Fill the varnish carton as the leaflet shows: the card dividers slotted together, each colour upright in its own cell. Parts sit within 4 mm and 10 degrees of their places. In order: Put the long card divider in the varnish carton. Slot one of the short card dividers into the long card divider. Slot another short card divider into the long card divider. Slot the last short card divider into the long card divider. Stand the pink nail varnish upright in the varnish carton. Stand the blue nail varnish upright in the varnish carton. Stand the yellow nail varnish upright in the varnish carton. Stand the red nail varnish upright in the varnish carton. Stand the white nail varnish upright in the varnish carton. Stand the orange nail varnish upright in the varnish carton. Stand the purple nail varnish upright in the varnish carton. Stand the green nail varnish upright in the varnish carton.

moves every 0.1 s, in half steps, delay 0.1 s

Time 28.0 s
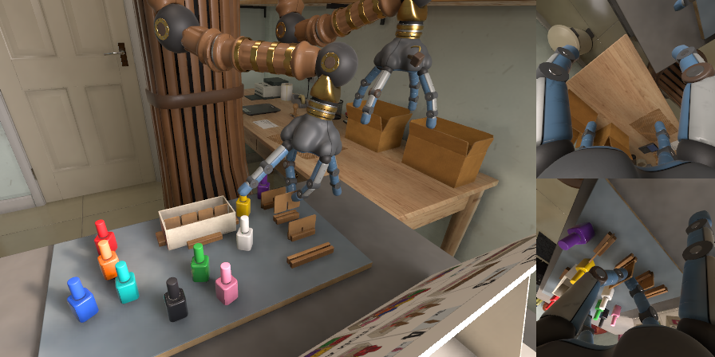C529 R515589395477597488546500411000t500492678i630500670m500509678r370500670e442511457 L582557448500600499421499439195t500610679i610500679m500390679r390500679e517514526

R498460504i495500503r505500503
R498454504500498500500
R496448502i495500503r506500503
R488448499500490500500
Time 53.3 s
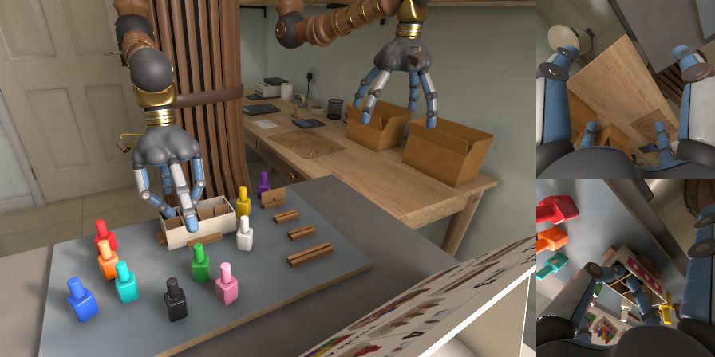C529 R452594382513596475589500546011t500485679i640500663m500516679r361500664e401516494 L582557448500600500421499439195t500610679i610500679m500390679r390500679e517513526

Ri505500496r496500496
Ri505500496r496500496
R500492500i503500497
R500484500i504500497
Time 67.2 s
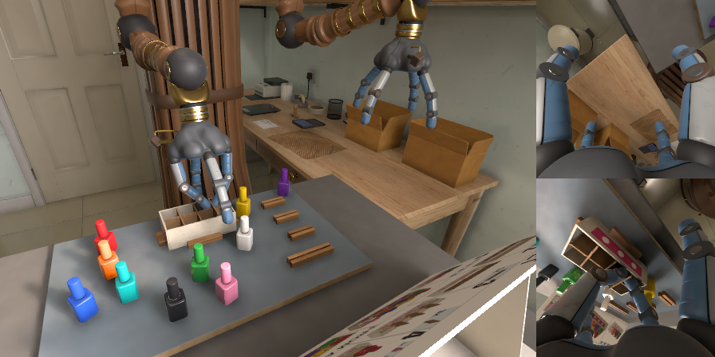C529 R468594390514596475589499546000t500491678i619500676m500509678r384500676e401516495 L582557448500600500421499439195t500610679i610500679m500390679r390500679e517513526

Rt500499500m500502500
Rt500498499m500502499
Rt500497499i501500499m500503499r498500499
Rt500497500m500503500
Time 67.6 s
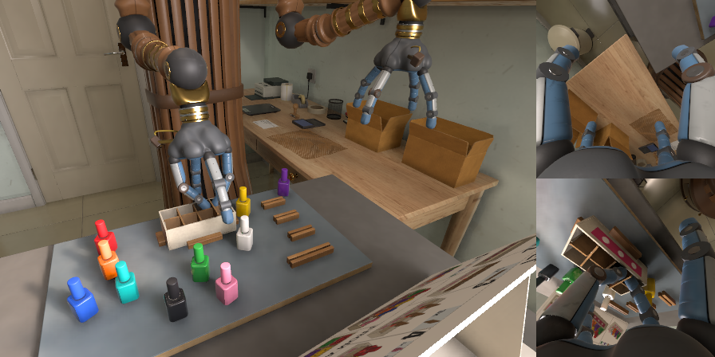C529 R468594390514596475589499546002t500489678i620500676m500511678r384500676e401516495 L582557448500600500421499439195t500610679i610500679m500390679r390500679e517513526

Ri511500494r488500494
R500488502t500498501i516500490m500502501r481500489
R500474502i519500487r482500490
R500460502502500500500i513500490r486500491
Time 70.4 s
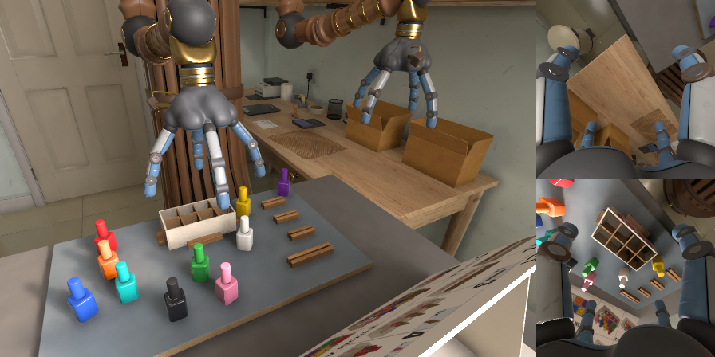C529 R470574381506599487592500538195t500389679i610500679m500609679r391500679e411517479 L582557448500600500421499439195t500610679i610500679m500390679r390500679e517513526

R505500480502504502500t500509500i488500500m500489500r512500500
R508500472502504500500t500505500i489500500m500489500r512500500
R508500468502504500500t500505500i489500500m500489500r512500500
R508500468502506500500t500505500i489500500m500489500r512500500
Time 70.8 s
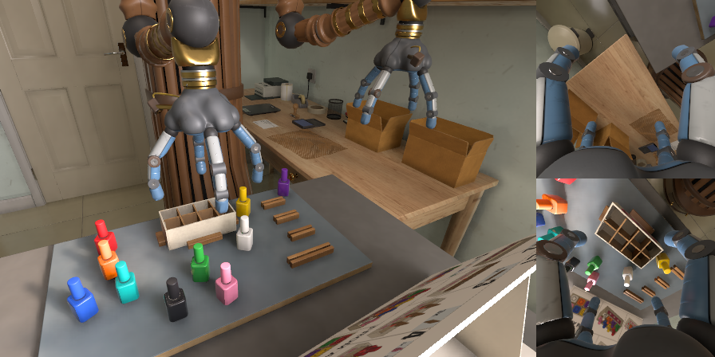C529 R471574377504599488593500536172t500404679i595500679m500595679r406500679e414517474 L582557448500600499421499439195t500610679i610500679m500390679r390500679e517513526

R508498466502508500500t500506500i489500500m500489500r512500500
R508498466502508500500t500507500i489500500m500489500r512500500
R508498466502508500500t500508500i489500500m500489500r512500500
R508498466502508500500t500508500i488500500m500489500r512500500
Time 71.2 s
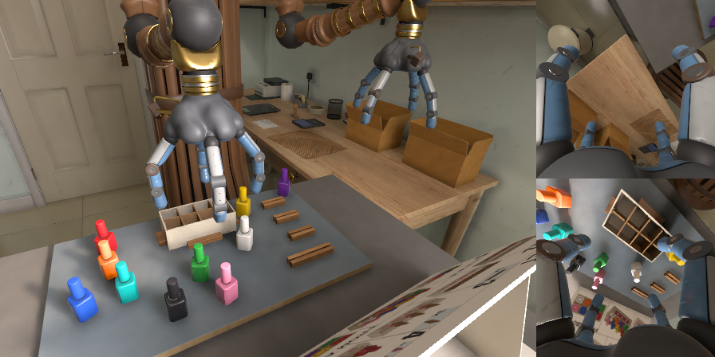C529 R473574369504599490595500531151t500411679i582500679m500582679r420500679e419516466 L582557448500600500421499439195t500610679i610500679m500390679r390500679e517513526

R508500466502508500500t500509500i488500500m500489500r512500500
R508500466504508502500t500509500i488500500m500489500r512500500
R508498466504508502500t500509500i488500500m500488500r512500500
R508498468502508500500t500509500i488500500m500488500r512500500
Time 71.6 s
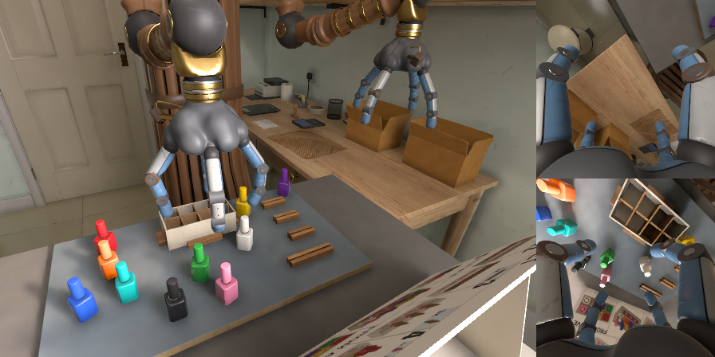C529 R475575361502600492597500525127t500422679i568500679m500569679r434500679e423514457 L582557448500600499421499439195t500610679i610500679m500390679r390500679e517514526

R508500468502508500500t500510500i488500500m500488500r512500500
R510500469502510500500t500511500i488500500m500487500r512500500
R510498467502510500500t500512500i487500500m500487500r512500500
R510498467504508500500t500513500i487500500m500487500r512500500
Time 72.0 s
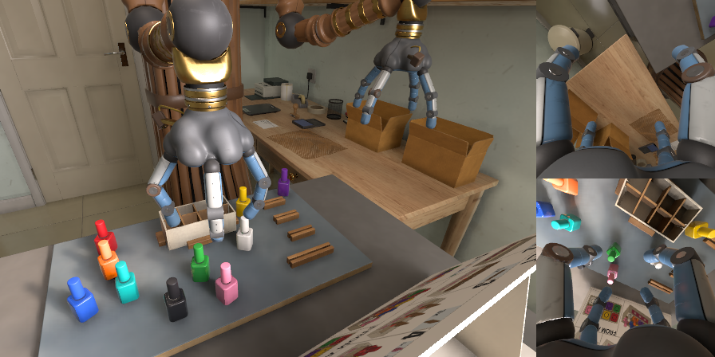C529 R477575353501600495598500518101t500434679i554500679m500555679r448500679e427512449 L582557448500600500421499439195t500610679i610500679m500390679r390500679e517514526

R508498466504506500500t500513500i487500500m500487500r512500500
R508500468502506500500t500513500i487500500m500487500r512500500
R510502469502508500500t500514500i487500500m500487500r512500500
R510506471502508500500t500514500i487500500m500486500r512500500
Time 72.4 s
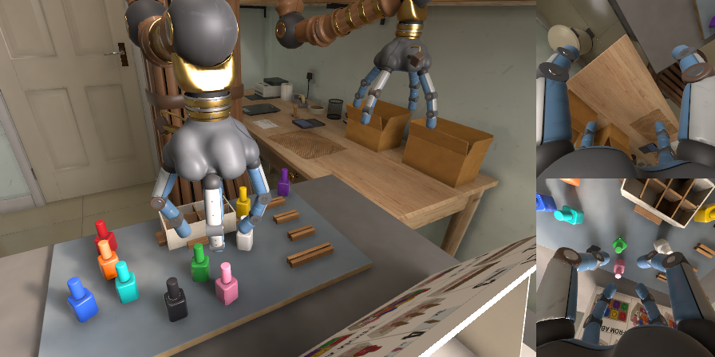C529 R479576345501600498599500513069t500451679i539500679m500540680r462500679e432508440 L582557448500600500421499439195t500610679i610500679m500390679r390500679e517514526

R512508473500506500500t500514499i494500499m500493499r506500499
R509510479500504500500t500514499i494500499m500494499r505500499
R507510484t500503499i495500498m500495498r504500499
R505506488500502500500t500504497i488500495m500488495r512500496
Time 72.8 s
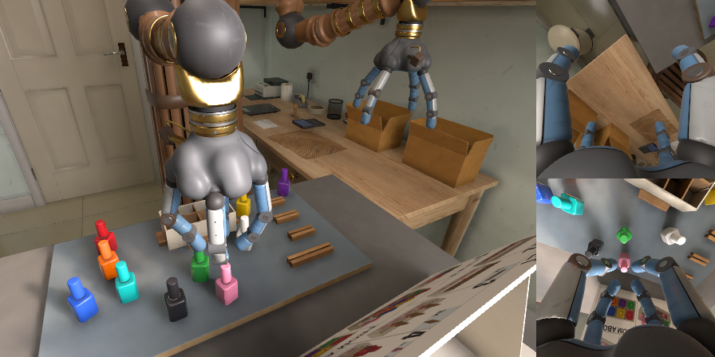C529 R482578339500600500600500508040t500468679i528500679m500528679r472500678e435504433 L582557448500600500421499439195t500610679i610500679m500390679r390500679e517514526

R504502494t500503500i499500500m500499500r501500500
R502500498t500505499i497500499m500497499r503500499
Rt500508497i493500496m500492496r507500496
Rt500500501i503500502m500503502r497500502
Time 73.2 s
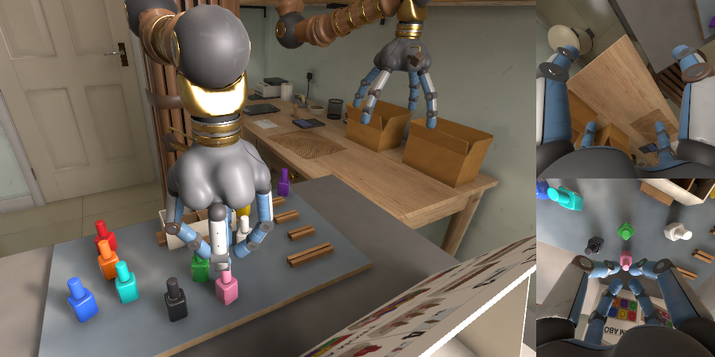C529 R483580337500600500600500507030t500473678i523500677m500522677r478500677e436503431 L582557448500600500421499439195t500610679i610500679m500390679r390500679e517514527

Rt500500501i500500501m500499500r501500500
Rt500496503i507500504m500508504r493500504
R500504504t500500501i504500502
R500508504
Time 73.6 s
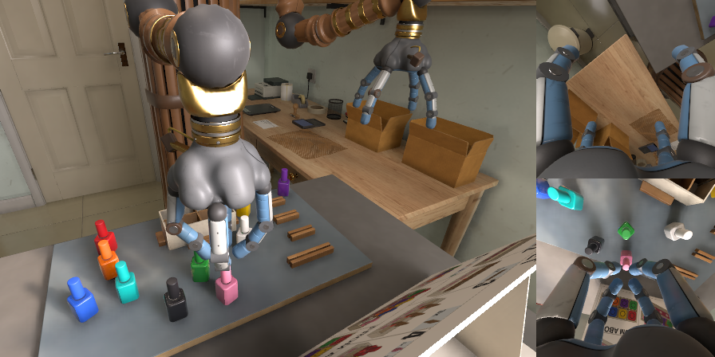C529 R483579337500600500600500507028t500474678i522500678m500521677r479500677e436503431 L582557448500600500421499439195t500610679i610500679m500390679r390500679e517514526

R500512504
R500512502r499500500
R498512502
R498508504
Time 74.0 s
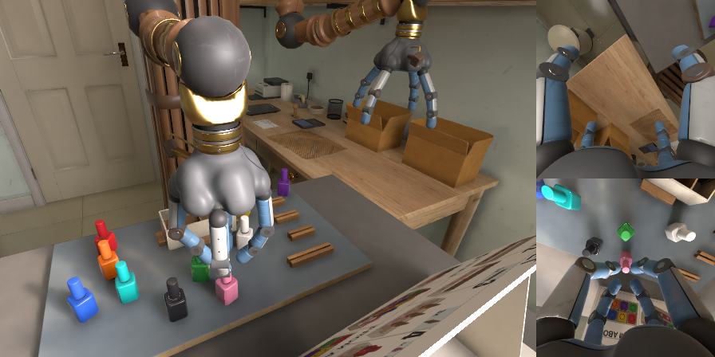C529 R483582337500600500600500507031t500474679i525500679m500525679r475500679e436503431 L582557448500600500421499439195t500610679i610500679m500390679r390500679e517514526

R500504504
hold
R500498502
hold
hold
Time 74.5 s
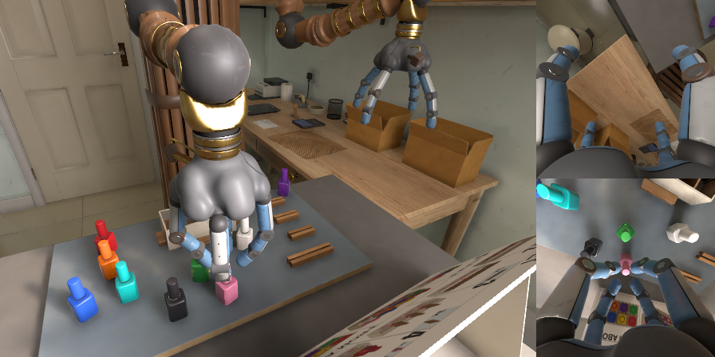C529 R483584337500600500600500507031t500474679i525500679m500525679r475500679e436503431 L582557448500600500421499439195t500610679i610500679m500390679r390500679e517514526

R498504502
R498510502
R498514502
R500514502
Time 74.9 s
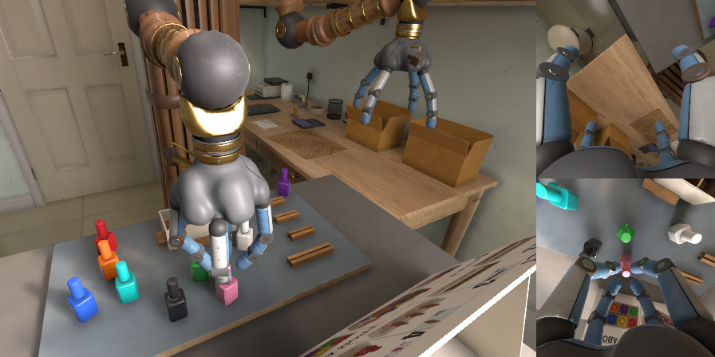C529 R483586337500600500600500507031t500474679i525500679m500525679r475500679e436503431 L582557448500600500421499439195t500610679i610500679m500390679r390500679e517514526

R500514502
R498512502
R498506504
hold
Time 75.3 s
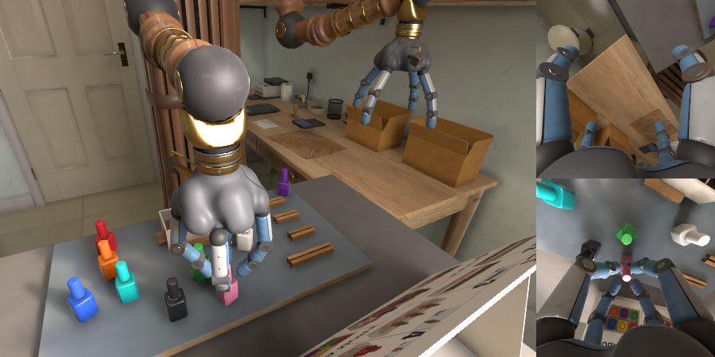C529 R483589337500600500600500507031t500474679i525500679m500525679r475500679e437502430 L582557448500600500421499439195t500610679i610500679m500390679r390500679e517514526

Rt500503500i497500500m500497500r503500500
R500498502t500505500i495500500m500495500r505500500
Rt500505500i495500500m500495500r505500500
Rt500505500i494500500m500494500r506500500
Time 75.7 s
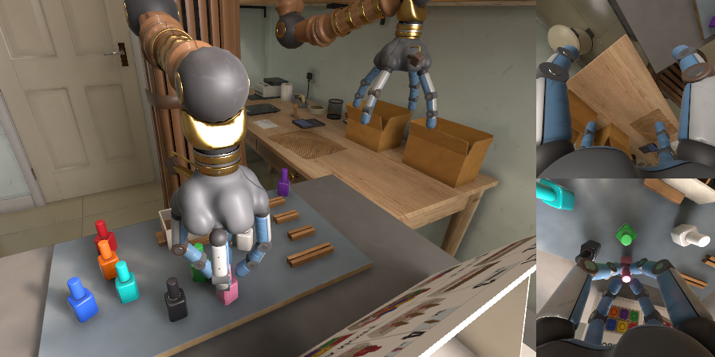C529 R483589337500600500600500507025t500478679i522500679m500522679r477500679e437502430 L582557448500600500421499439195t500610679i610500679m500390679r390500679e517514526

Rt500505500i494500500m500494500r506500500
Rt500505500i494500500m500494500r506500500
Rt500505500i494500500m500494500r506500500
Rt500505500i498500499m500498499r506500499
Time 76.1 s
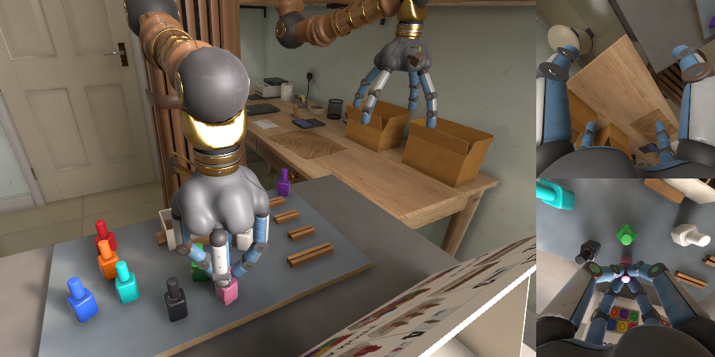C529 R483589337500600500600500507014t500483679i517500680m500517680r483500680e437502430 L582557448500600500421499439195t500610679i610500679m500390679r390500679e517514526

Rt500503498i494500497m500494497r505500497
Rt500506496i488500493m500488493r510500493
Rt500508494i484500491m500484491r513500491
Rt500507496i488500493m500488493r511500494
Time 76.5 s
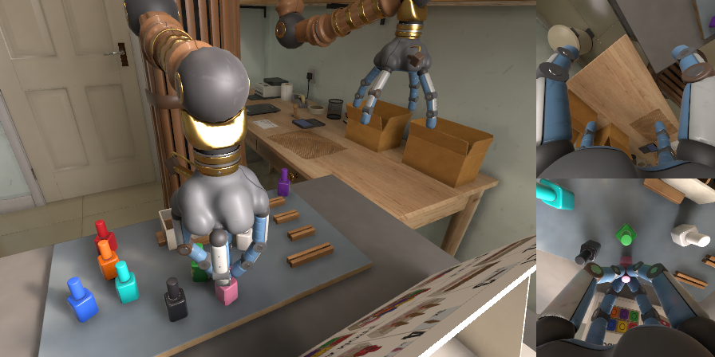C529 R483589337500600500600500507011t500485679i516500680m500516679r485500679e437502430 L582557448500600500421499439195t500610679i610500679m500390679r390500679e517514526

hold
Rr510500495
Rm500489494
hold
hold
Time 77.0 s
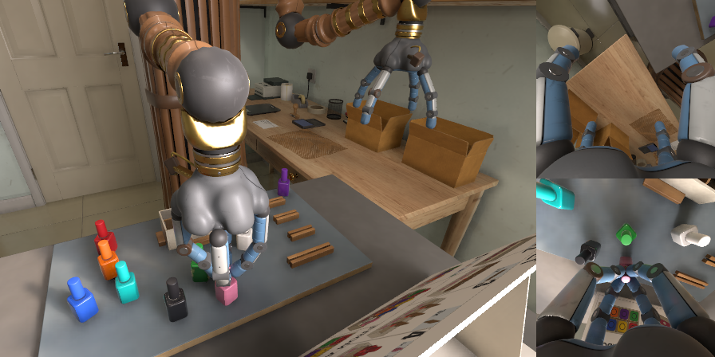C529 R483589337500600500600500507011t500485679i516500679m500515679r485500679e437502430 L582557448500600500421499439195t500610679i610500679m500390679r390500679e517514526

R500490502
R500482502
R500470502
R500458502
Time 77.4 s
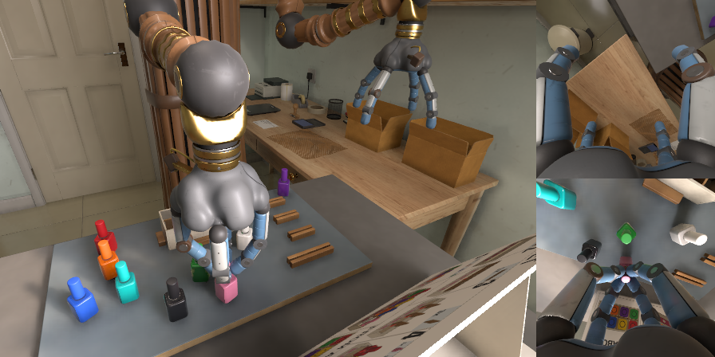C529 R483587337500600500600500507011t500485679i516500679m500515679r485500679e436503430 L582557448500600500421499439195t500610679i610500679m500390679r390500679e517514526

R500448502
R500442502500502500500
R500438502500506502500t500508496i486501493m500487493r512500493
R498440506500508502500t500509495i485501491m500485492r514500492
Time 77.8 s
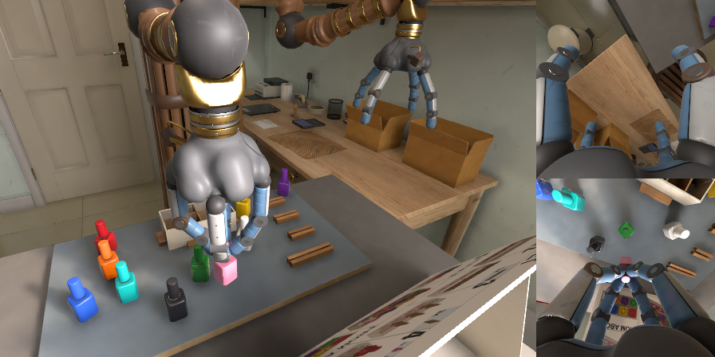C529 R483575337500600499600500506011t500485679i516500679m500515679r485500679e436503431 L582557448500600500421499439195t500610679i610500679m500390679r390500679e517514526

R487452519502512500500i484501491m500485491
R474466534502514500500
R465482544500514500500
R461494548500516500500
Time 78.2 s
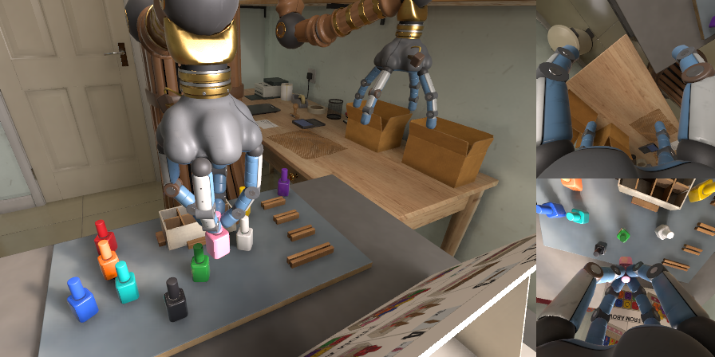C529 R479566342500600499600500497011t500485679i515500679m500515679r485500679e434505435 L582557448500600500421499439195t500610679i610500679m500390679r390500679e517514526

R459500550502516500500
R459500548502514500500
R457502545502514500500
R457502547502514502500
